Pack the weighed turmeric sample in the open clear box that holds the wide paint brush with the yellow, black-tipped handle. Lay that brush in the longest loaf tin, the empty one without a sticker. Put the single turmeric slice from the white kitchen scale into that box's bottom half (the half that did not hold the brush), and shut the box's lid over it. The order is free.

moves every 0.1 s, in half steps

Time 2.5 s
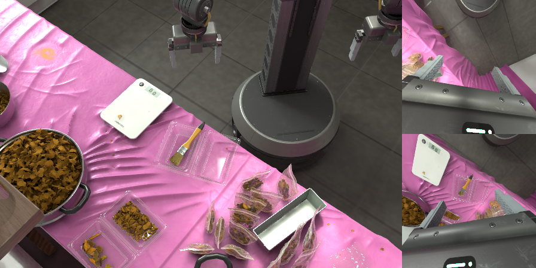C559 R495729446500600500599500512110e473641502 L617724447500600500599500511110e671637477

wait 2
R496500501
R491500504
R481500507498498501500
R473498509496498499500
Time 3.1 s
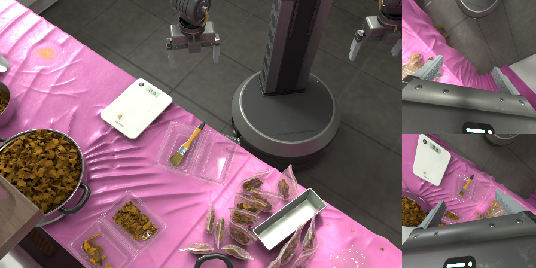C559 R493729446500600499599500512110e472642504 L617724446500600500599500511110e671637477

R468500512496496499500e483506529
R465502515496496499500e482506534
R459506519496496499500e478510537
R456508522496494499500e472518542
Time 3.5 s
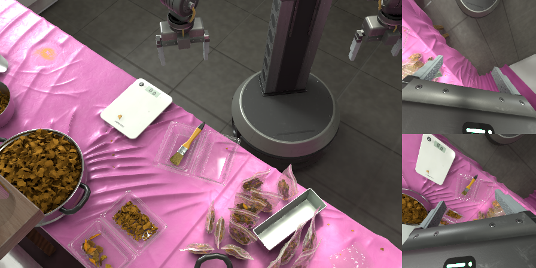C559 R486729449501600496599499515110e467644510 L617724447500600500599500511110e671637477

R455514526495492497500e470522545
R454518529493490498500e469528547
R454524530493488498500e469534547
R459530531495486497500
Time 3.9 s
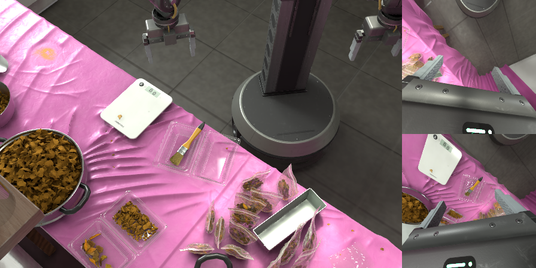C559 R476733455504600492598498521110e461650520 L617724447500600500599500511110e671637477

R465538532495484495500
R471546530495482495500
R476552529497478495500e468560535
R486556526496474493500e470566528
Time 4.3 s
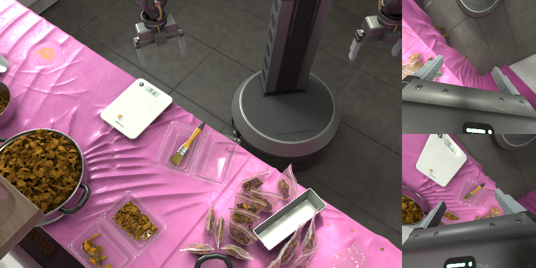C559 R470742461509599489594495534110e455660528 L617724447500600500599500511110e671637477

R497562521496470493500e471572524
R506566517494468493500e475572517
R517568510494464493500e479576506
R526566504494460493500e483574496
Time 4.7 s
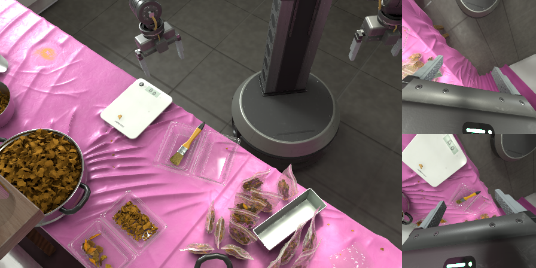C559 R471755465517598488583492555110e449675532 L617724447500600500599500511110e671637477

R534566497495456495500e486574485
R541562491493454496500e490572478
R548556487491450498500e494564470
R553550482490446501500e500556459
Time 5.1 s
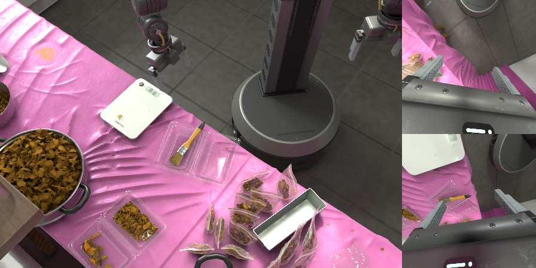C559 R479768463524597490561493579110e447689528 L617724447500600500599500511110e671637477

R554544478490446501500e502548452
R551536474490444503500e505540447
R549530473489442505500
R546524471488442509500e512528443
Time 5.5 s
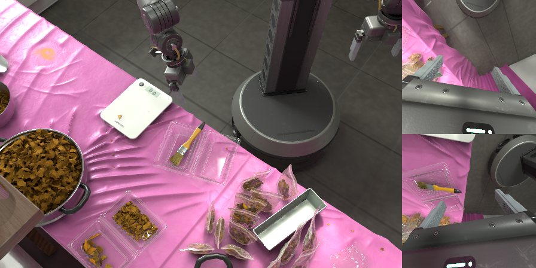C559 R489776458525597493525501597110e448698518 L617724447500600500599500511110e671637477

R541516469488444511500e514514441 Le500498500
R536510470488444511500e515500440 Le500502500
R530502465488440516500e518490442
R526496464488438518500e521486439
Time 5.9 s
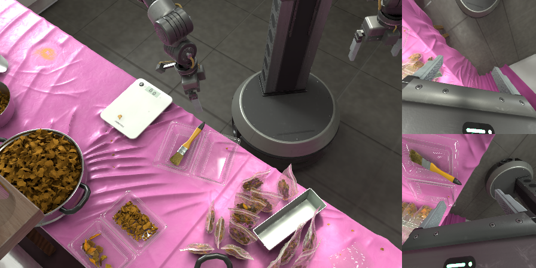C559 R496778452520598494486509599110e451699507 L617724447500600500599500511110e671637477

R517492469490446519500e519480447
R508490473490454519500e519476454 Le500500500
R501486473490456519500e520472460
R495484474492458519500e520468464
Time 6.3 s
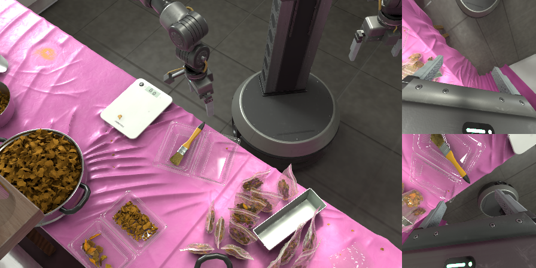C559 R498776446509599493451511587110e455695497 L617724447500600500599500511110e671637477

R493482475494462518500e517466469
R492480477494468518500e516470473
R489480480494472518500e515470478
R488480485496476516500e514472482
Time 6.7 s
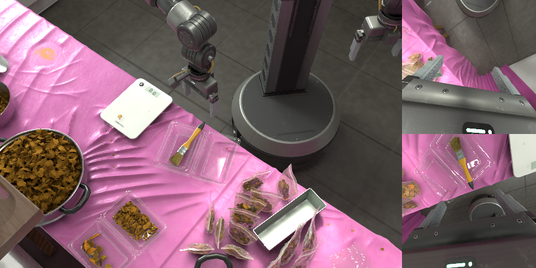C559 R496773441499599490431507572110e458688491 L617724446500600500599500511110e671637477

R488482485495478514500e511476487
R489484488497482513500e510476489
R490488492499486511500
R492488494500492506500
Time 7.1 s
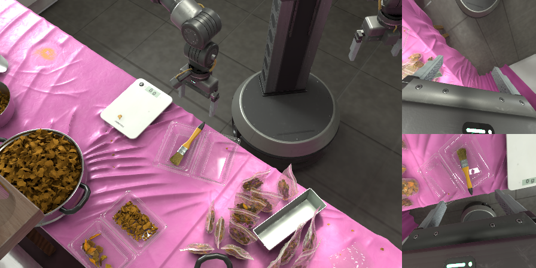C559 R494769439491599487422501562110e460684489 L617725447500600500599500511110e671637477

R495492497499496504500
hold
R500500500
hold
hold
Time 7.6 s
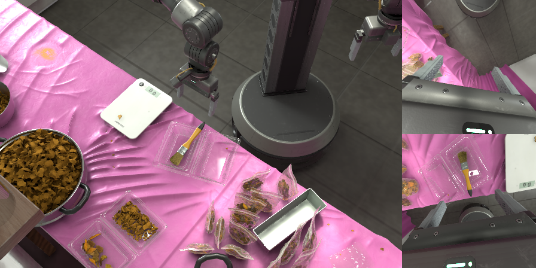C559 R493768438490599486420500561110e460683488 L617724447500600500599500511110e671637477

R505532505490500509477
R511562512479500516460
R517580516474498519460e515530469
R518578514472498520460e524532457
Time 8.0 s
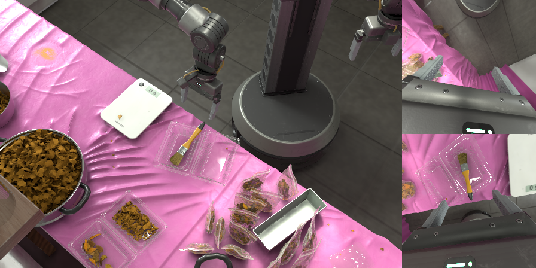C559 R495778440481595476420500560093e462687485 L617724447500600500599500511110e671637477

R516578514472500520460e536538441
R516572514475500517463e538550440
R511546510484500510500e528540464
hold
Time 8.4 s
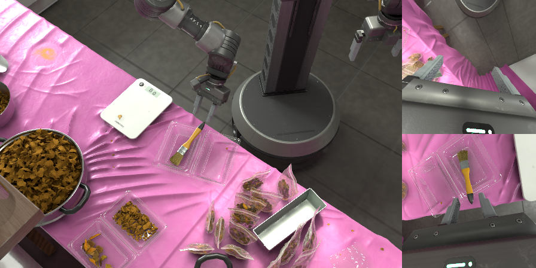C559 R498792442470587461420500560042e469696475 L617725446500600500599500511110e671637477

R501500502
hold
hold
R493522489e489526513
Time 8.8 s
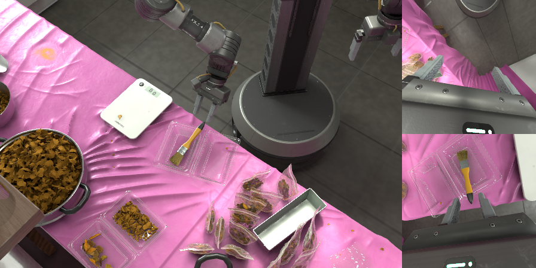C559 R498792443470587461420500560042e469696475 L617724447500600500599500511110e671637477

R487546481e484544519
R480556478e487546520
R482548478498500501500e488540518
R485538483
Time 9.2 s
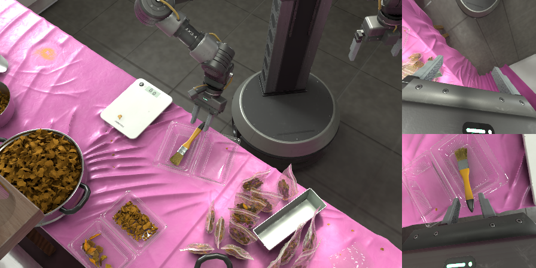C559 R495802438470587461421500561042e467704478 L617724447500600500599500511110e671637477

R491526488
R496512493
hold
R500500500
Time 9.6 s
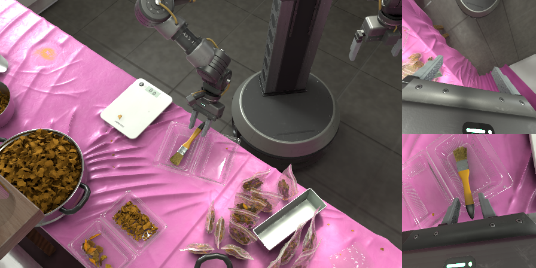C559 R494805437470587460420500561042e466707479 L617724447500600500599500511110e671637477

R500500500500500500460
R500500500500500500460
R500500500500500500460
hold
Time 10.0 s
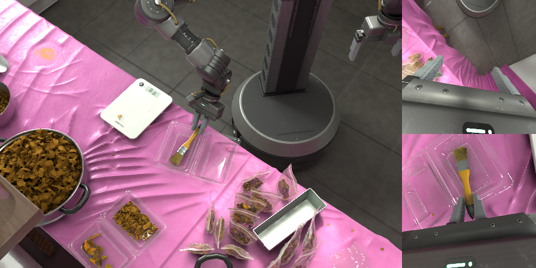C559 R493806437470587460420500561019e466707479 L617724447500600500599500511110e671637477

hold
hold
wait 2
R505466503
R509432504
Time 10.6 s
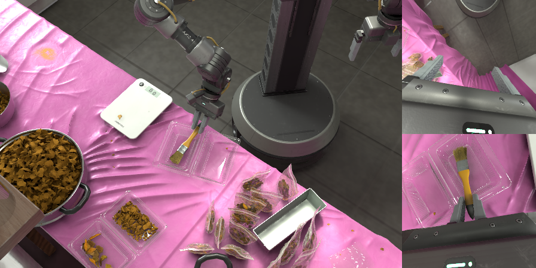C559 R494802437470587460420500560018e466706479 L617724446500600500599500511110e671637477

R521414493
R534422479498504501500
R552432455496506501500e559450433
R566440437496508501500e587428411
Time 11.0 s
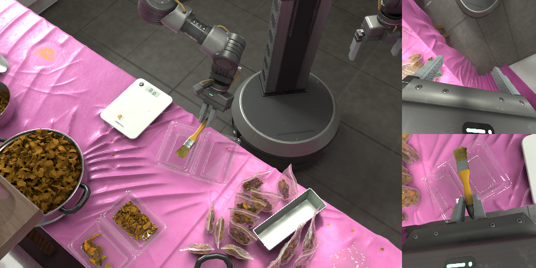C559 R502787431470586459422502562018e470698473 L617724447500600500599500511110e671637477

R574442427494508502500e597426413
R578442428494508502500e602428424
R579446430494508500500e603436436
R578452428494508500500e596448448
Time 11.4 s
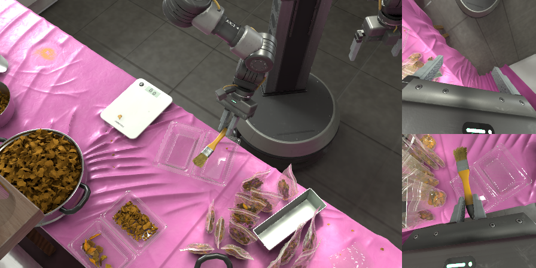C559 R517776416467584458426504567018e490683457 L617724447500600500599500511110e671637477

R578460426494508500500e594468455
R580468426494508500500e601468459
R586476424494508500500e608474462
R588482424492508500500e607492466
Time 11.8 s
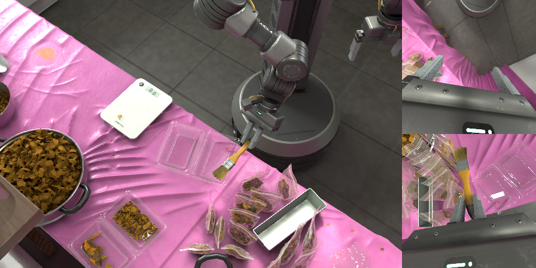C559 R534770401464583457430507571018e511676448 L617724447500600500599500511110e671637477

R588488424492508500500e602508471
R586494424492508500500e603516475
R588500424494508500500e608522480
R589500421492508500500
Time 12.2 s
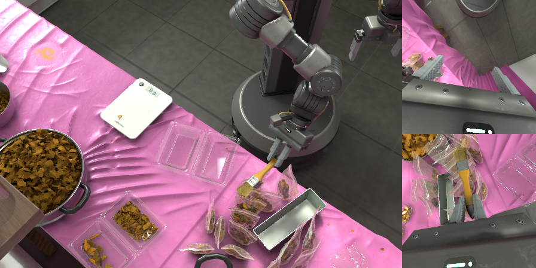C559 R551769385462581455434510575018e532679443 L617724447500600500599500511110e671637477

R589500421492508500500
R590498423492508500500
R579500432492506500500
R571502438494506500500
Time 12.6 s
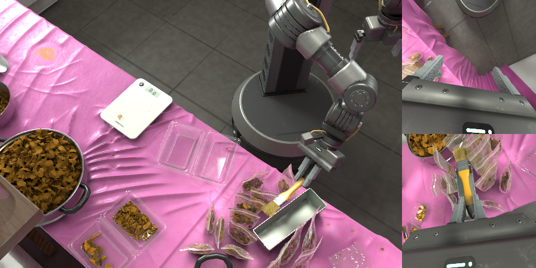C559 R568769370459579454439514578018e556688442 L617724446500600500599500511110e671637477

R555502449494504500500
R530500472
hold
hold
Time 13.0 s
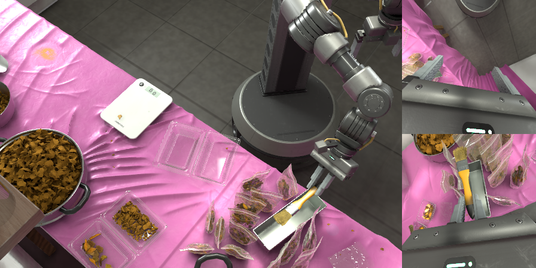C559 R574769365459578453440516578018e570695445 L617724447500600500599500511110e671637477

hold
hold
hold
L502502501
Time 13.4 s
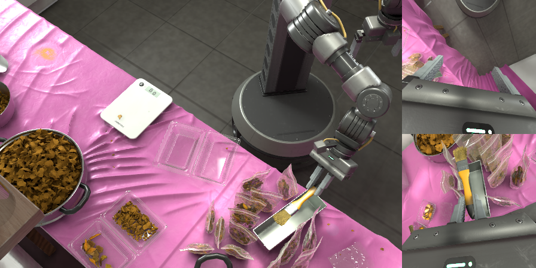C559 R574769365459578453440516578018e570695445 L617724447500600500599500511110e671637477

R500508500e502514501 L501510502e500508500
R500522500e502528499 L498522501e500522500
R500538500e502540499 L500536500e500536500
R500548500e502546499 L499546498e499544498
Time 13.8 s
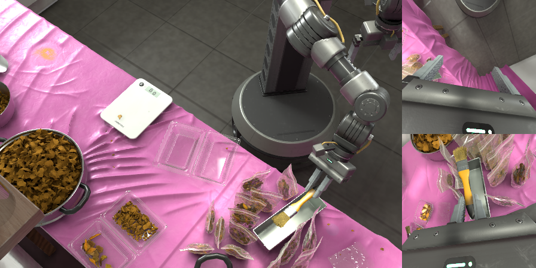C559 R573774365459578453440516578018e570700445 L617730447500600500599500511110e671641477

R500554500e502550501 L502552499e501548496
R500548500e502548499 L500548500e499546498
R500542500e500544500 L500542500e500544500
R499544502e500546500 L498544501e500546500
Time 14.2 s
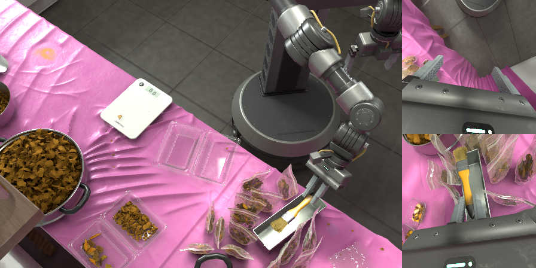C559 R574784365459578453440516578018e570709445 L617740447500600500599500511110e671650476

R499546502e500546500 L501546502e500546500
R500544500e500544500 L500546500e500544500
R500542500e502544499 L500544500e500544500
R500542500e502544499 L500542500e500544500
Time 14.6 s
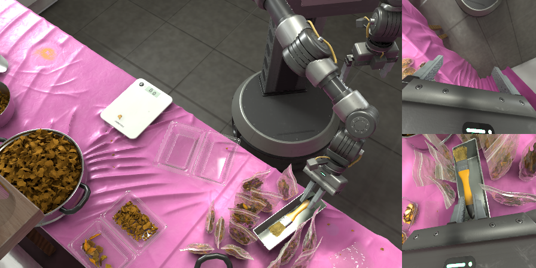C559 R573794365459578453440515578018e570719445 L617749447500600500599500511110e671660476

R501544502e502544499 L501542502e501544502
R500544500e502544499 L500544500e501544502
R500544500e500546500 L500546500e500546500
R500542500e500544500 L500542500e500544500
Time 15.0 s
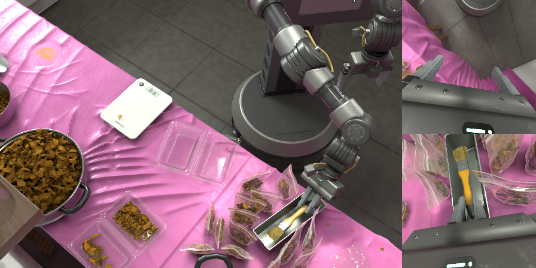C559 R574803365459578453440516578018e570728445 L617758446500600500599500511110e671669476

R500534500e500538500 L500534500e501538504
R500520500e500526500 L501520502e500526506
hold
hold
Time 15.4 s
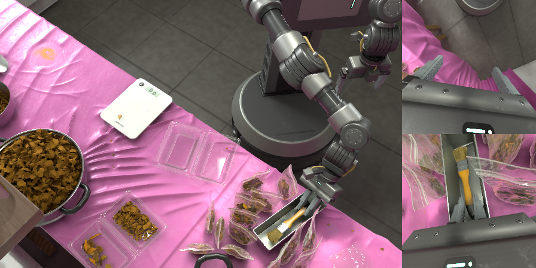C559 R574806365459578453440515578018e570733445 L617762447500600500599500511110e671674477

R501500502
hold
hold
R499506498500502500500 L500502500
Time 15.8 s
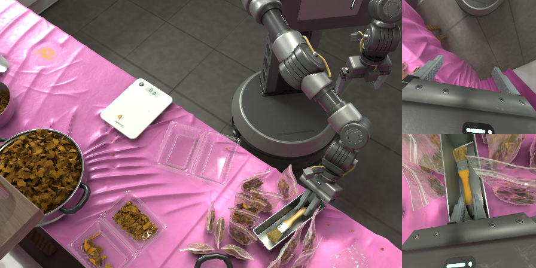C559 R574806365459578453440516578018e570733445 L617762447500600500599500511110e671674477

R501512498
R503518497
R501518498500500500514
R499510498499500498508
